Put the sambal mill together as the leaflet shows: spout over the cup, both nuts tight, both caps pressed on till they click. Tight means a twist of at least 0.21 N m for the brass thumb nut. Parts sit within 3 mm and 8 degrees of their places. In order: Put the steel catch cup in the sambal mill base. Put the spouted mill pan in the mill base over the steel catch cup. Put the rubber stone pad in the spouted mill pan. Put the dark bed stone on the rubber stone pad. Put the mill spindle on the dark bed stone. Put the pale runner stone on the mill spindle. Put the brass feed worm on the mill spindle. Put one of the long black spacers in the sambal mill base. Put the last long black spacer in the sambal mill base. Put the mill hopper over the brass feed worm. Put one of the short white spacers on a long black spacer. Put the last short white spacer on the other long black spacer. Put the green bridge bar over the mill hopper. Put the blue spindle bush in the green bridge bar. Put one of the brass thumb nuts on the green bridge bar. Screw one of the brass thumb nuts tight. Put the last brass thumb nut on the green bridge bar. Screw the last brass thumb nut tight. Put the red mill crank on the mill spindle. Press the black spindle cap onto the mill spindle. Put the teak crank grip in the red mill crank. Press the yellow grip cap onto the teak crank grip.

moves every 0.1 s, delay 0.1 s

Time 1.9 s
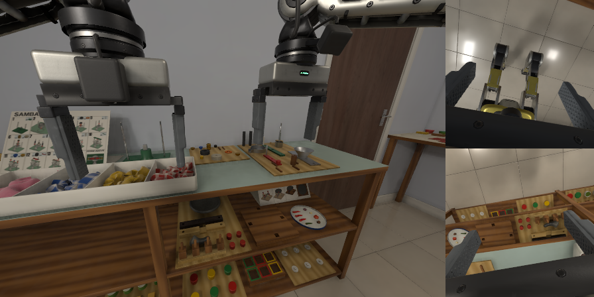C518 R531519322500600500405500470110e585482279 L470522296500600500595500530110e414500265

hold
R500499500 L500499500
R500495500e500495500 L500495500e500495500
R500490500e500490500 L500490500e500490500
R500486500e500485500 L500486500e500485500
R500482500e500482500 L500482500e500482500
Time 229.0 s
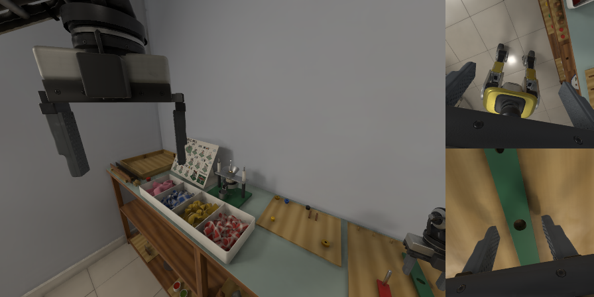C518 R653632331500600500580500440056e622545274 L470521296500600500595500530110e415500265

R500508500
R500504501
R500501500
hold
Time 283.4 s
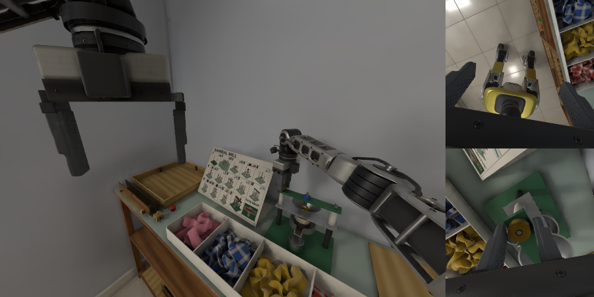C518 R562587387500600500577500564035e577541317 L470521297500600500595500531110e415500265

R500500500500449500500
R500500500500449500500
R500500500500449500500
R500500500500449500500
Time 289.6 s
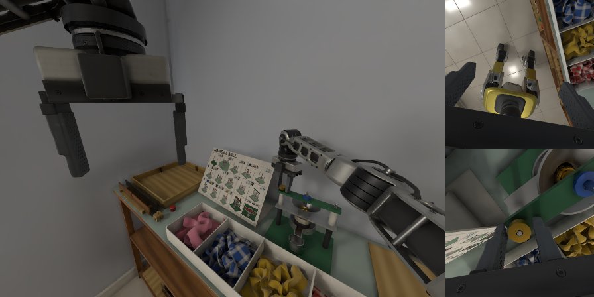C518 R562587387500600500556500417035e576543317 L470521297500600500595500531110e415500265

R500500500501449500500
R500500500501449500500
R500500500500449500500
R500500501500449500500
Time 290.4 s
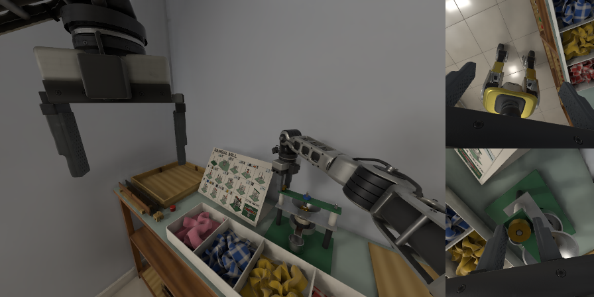C518 R562587387500600500583500556035e577542317 L470521297500600500595500530110e415500265

R500501500500449500500
R500500500500449500500
R500500500500449500500
R500500500500449500500
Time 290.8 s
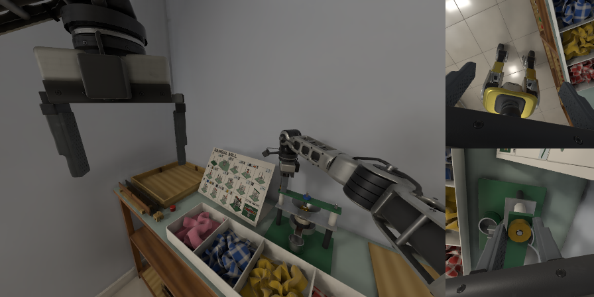C518 R562587387500600500520500598035e577542317 L470521297500600500595500531110e415500265

R501500500500448500500
R500500500500448500500
R500500500500449500500
R500500500500449500500
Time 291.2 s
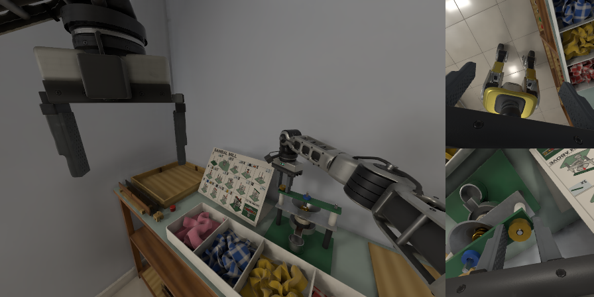C518 R562587387500600500444500583035e577541317 L470521297500600500595500530110e415500265

R500500500500449500500
R500500500500453500500
R500500500500471500500
R500500500500490500500
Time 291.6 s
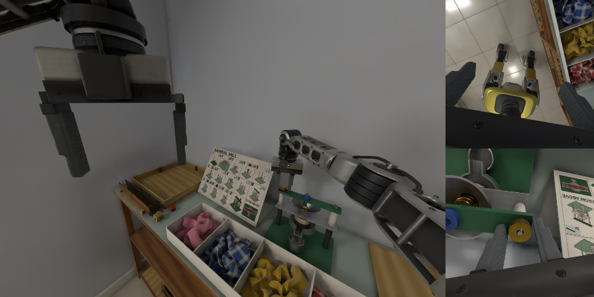C518 R562587387500600500403500526035e577541317 L470521297500600500595500530110e415500265

hold
R500500500500500500465
hold
hold
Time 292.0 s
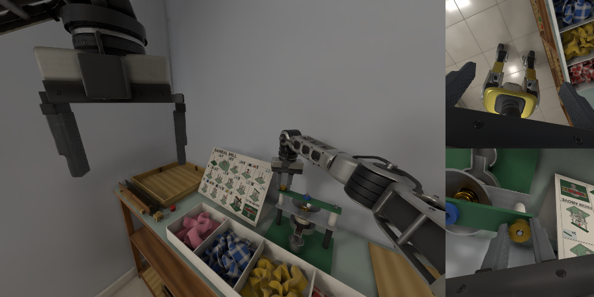C518 R562587387500600500402500522026e577541317 L470521297500600500595500531110e415500265

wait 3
R500500500500508500500
R500501500500518500500
R500501500500533500500
R500501500500547500500
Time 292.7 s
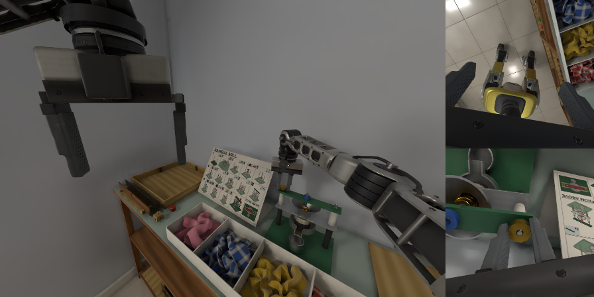C518 R562587387500600500406500535026e577541317 L470521297500600500595500531110e415500265

R500501500500553500500
R500501500500554500500
R501501500500553500500
R501501500500553500500
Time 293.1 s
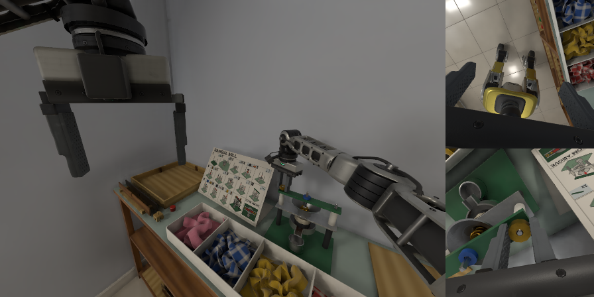C518 R562587387500600500457500590026e578541317 L470521297500600500595500530110e415500265

R500501500500554500500
R500500500500554500500
R500500500500554500500
R500500500500554500500
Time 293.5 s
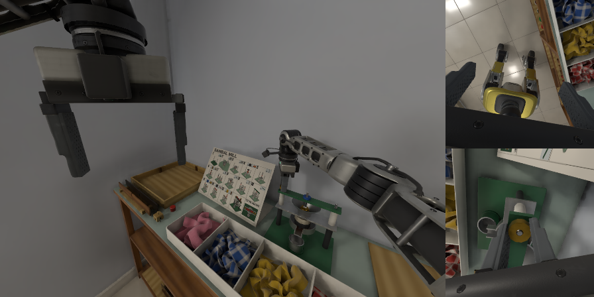C518 R562587387500600500536500593026e578541317 L470521297500600500595500531110e415500265

R501500500500554500500
R501500500500554500500
R501500500500554500500
R500500500500554500500
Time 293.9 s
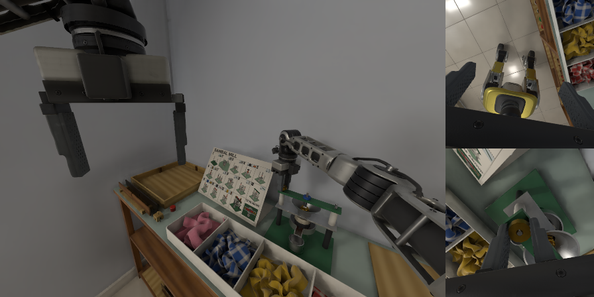C518 R562587387500600500593500537026e577542317 L470521297500600500595500531110e415500265

R500500500500554500500
R500500500500554500500
R500500500500554500500
R501500500500554500500
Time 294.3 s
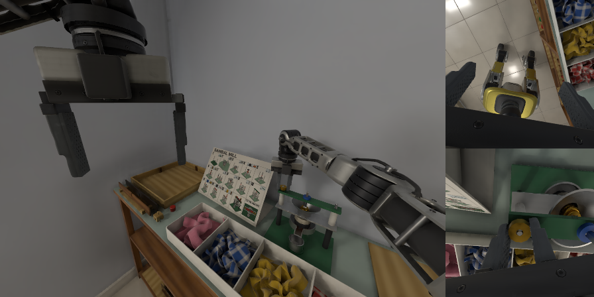C518 R562587387500600500590500456026e577542317 L470521297500600500595500531110e415500265

R500500500500553500500
R500500500500553500500
R500500500500554500500
R501500500500554500500e499505499
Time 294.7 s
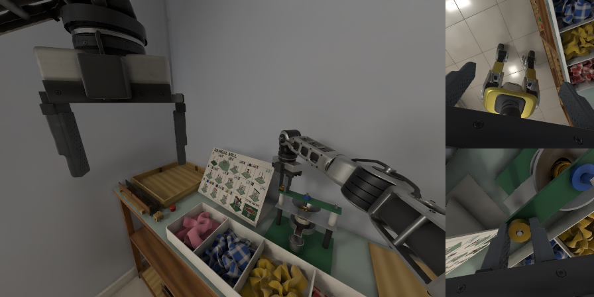C518 R562587387500600500530500404026e577543317 L470521297500600500595500530110e415500265

R500500500500554500500
R500500500500554500500
R500500500500554500500
R500500500500550500515
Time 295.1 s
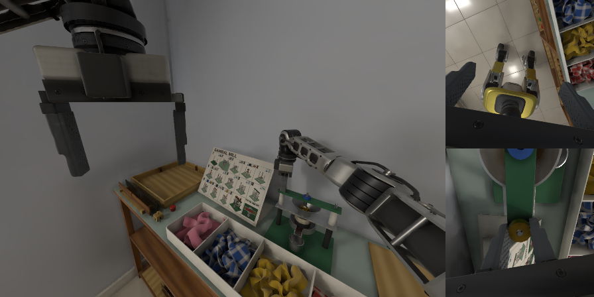C518 R562587387500600500450500414026e576544317 L470521297500600500595500530110e415500265

R500500500500531500509
hold
R500500500
R500500500500500500500
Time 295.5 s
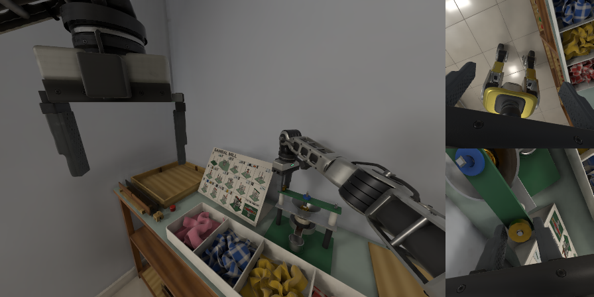C518 R562587387500600500415500447035e576544317 L470521297500600500595500530110e415500265

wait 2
R500500500500478500500
R500500500500456500500
R501500500500449500500
R500500500500449500500
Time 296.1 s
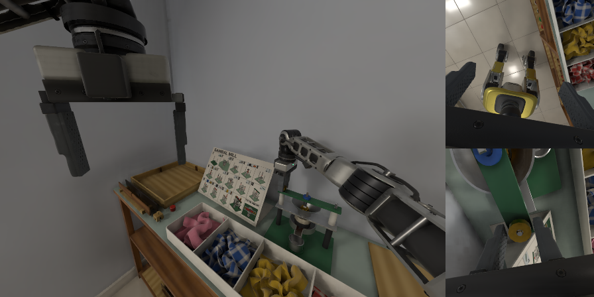C518 R562587387500600500437500423035e576544317 L470521297500600500595500530110e415500265

R500500500500449500500
R500499500501449500500
R500499500501449500500
R500500500500449500500
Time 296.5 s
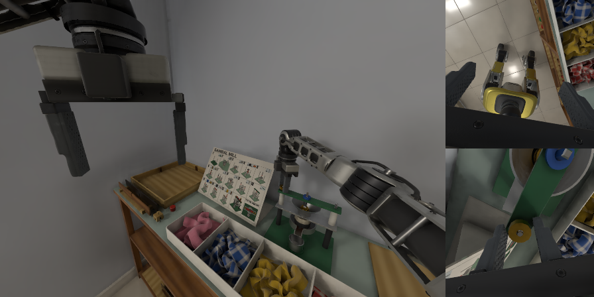C518 R563587387500600500510500400035e577543317 L470521297500600500595500531110e415500265

R500500500500449500500
R500500500500449500500
R500500500500449500500
R500500501500449500500
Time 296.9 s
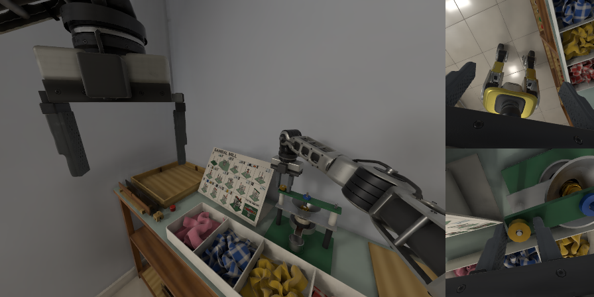C518 R563587387500600500577500436035e577543317 L470521297500600500595500531110e415500265

R500500501500448500500
R500500500500448500500
R500500500500449500500
R500500500500449500500
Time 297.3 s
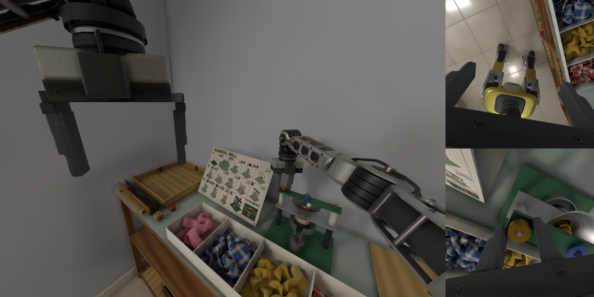C518 R562587387500600500599500510035e577542317 L470521297500600500595500531110e415500265

R500500500500449500500
R500500500500449500500
R500500500500449500500
R500500500500449500500
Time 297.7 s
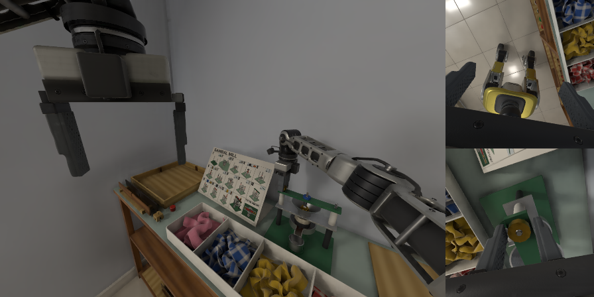C518 R562587387500600500563500577035e577542317 L470521297500600500595500531110e415500265

R500500500500449500500
R500500500500449500500
R500500500500449500500
R500500500500449500500
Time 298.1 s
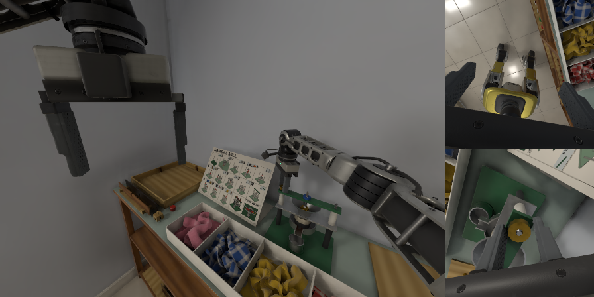C518 R562587387500600500490500600035e577541317 L470521297500600500595500530110e415500265

R500500500500449500500
R500500500500449500500
R500500500500449500500
R500500500500452500500
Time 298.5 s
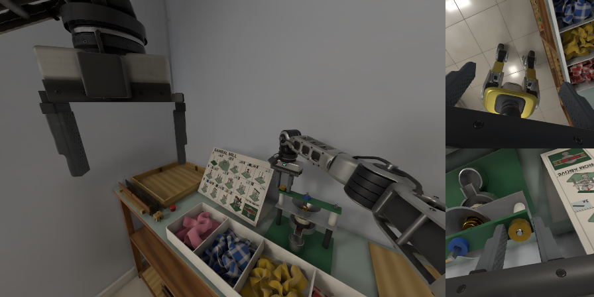C518 R562587387500600500423500564035e578541317 L470521297500600500595500530110e415500265

R500500500500470500500
hold
hold
R500500500499500500465
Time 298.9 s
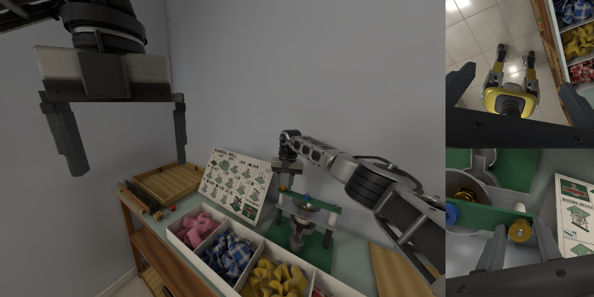C518 R562587387500600500403500522035e578541317 L470521297500600500595500531110e415500265

hold
hold
hold
hold
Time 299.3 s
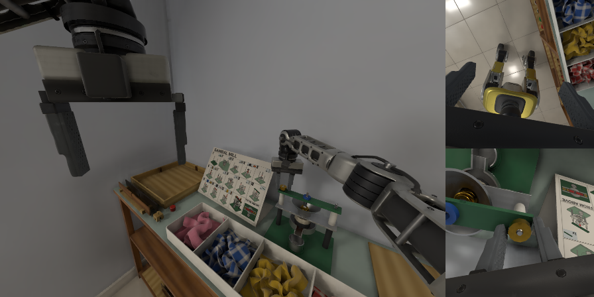C518 R562587387500600499403500522026e577541317 L470521297500600500595500531110e415500265

hold
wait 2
R501500500500508500500
R501501500500518500500
R501501500500533500500
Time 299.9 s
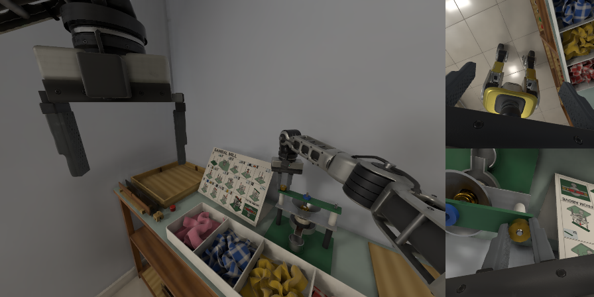C518 R562587387500600499404500527025e577541317 L470521297500600500595500531110e415500265

R500501500500547500500
R500501500500553500500
R500501500500554500500
R500501500500554499500
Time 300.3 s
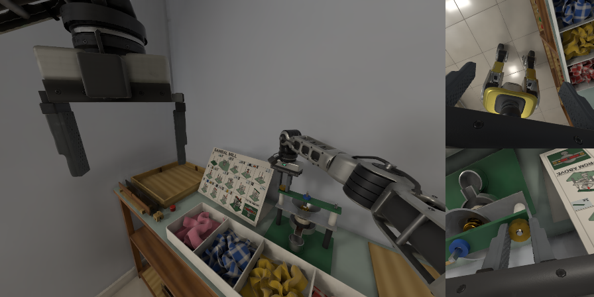C518 R562587387500600500439500579025e577541317 L470521297500600500595500531110e415500265

R500501500500554499500
R500501500500554500500
R500501500500553500500
R500501500500553500500
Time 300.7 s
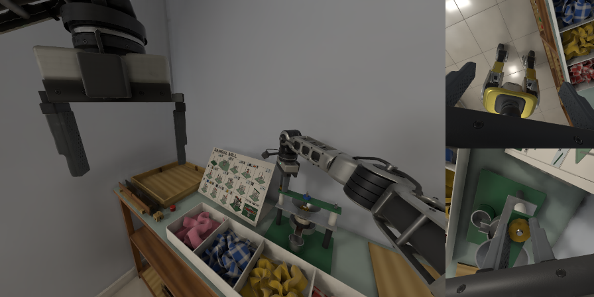C518 R562587387500600500517500599025e577541317 L470521297500600500595500530110e415500265

R500501500500554500500
R500501500500554500500
R500501500500554500500
R500500500500554500500
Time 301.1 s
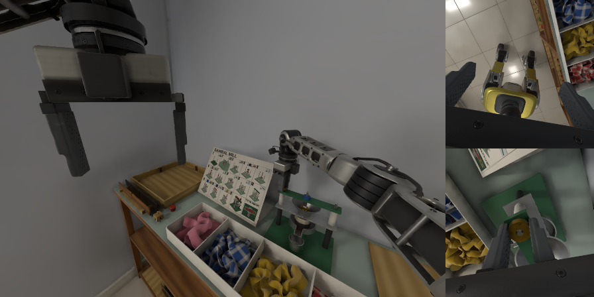C518 R562587387500600500584500555025e578542317 L470521297500600500595500531110e415500265

R500500500500554500500
R500500500500554500500
R500500500500554500500
R500500501500554500500
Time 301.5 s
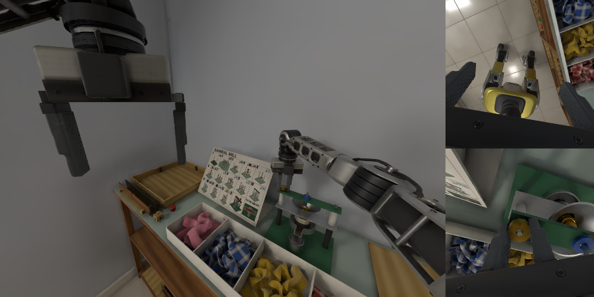C518 R562587387500600500597500475025e577542317 L470521297500600500595500531110e415500265

R501500501500554500500
R501500500500554500500
R501500500500554500500
R501500500500554500500
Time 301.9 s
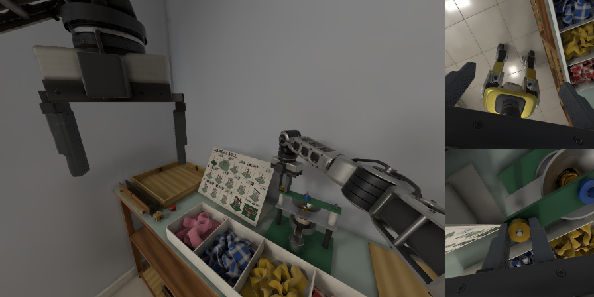C518 R562587387500600500548500412025e577543317 L470521297500600500595500531110e415500265

R501500500500554500500
R501500500500554500500
R501500500500554500500e498505500
R501500500500554500500
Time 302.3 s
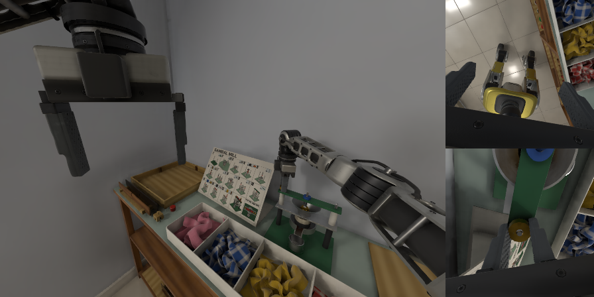C518 R562587387500600500468500405025e577543317 L470521297500600500595500530110e415500265

R501500500500550500514
R501500500500531500510
R500500500500511500500
hold
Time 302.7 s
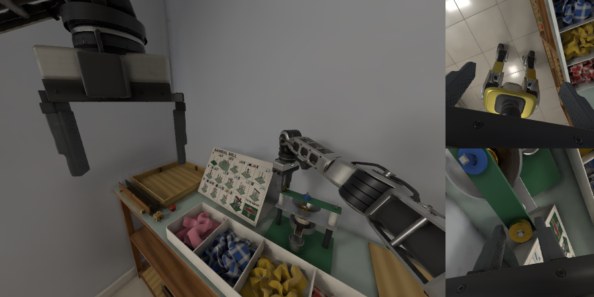C518 R563587387500600500416500447035e576544317 L470521297500600500595500531110e415500265

hold
hold
R500500500500478500500
R500500500500456500500
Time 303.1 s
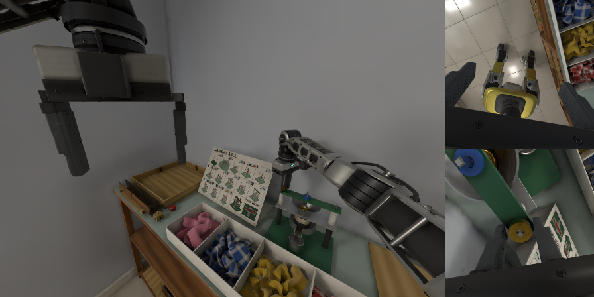C518 R562587387500600500415500448035e576544317 L470521297500600500595500530110e415500265

R500500500500449500500
R500500500500449500500
R500500500500449500500
R500499500500449500500
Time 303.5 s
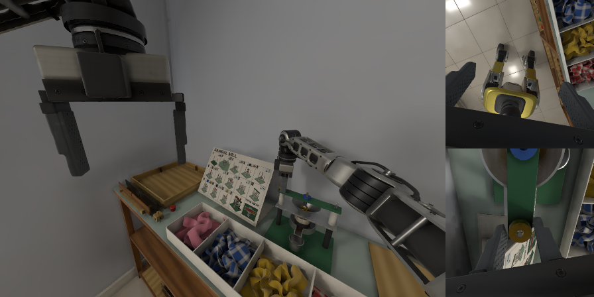C518 R562588387500600500470500405035e576544317 L470521297500600500595500530110e415500265

R500499500500449500500
R500500500500449500500
R500500500500449500500
R500500500500448500500
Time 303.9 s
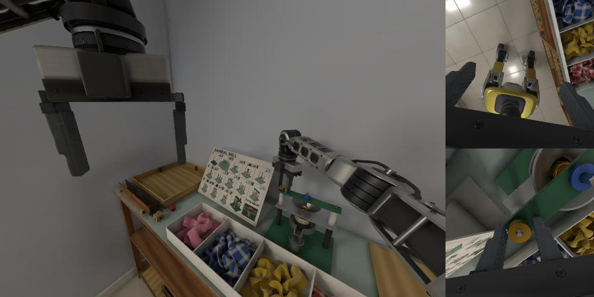C518 R562587387500600500546500411035e577543317 L470521297500600500595500530110e415500265

R500500500500448500500
R500500500500449500500
R500500500500449500500
R500500500500449500500
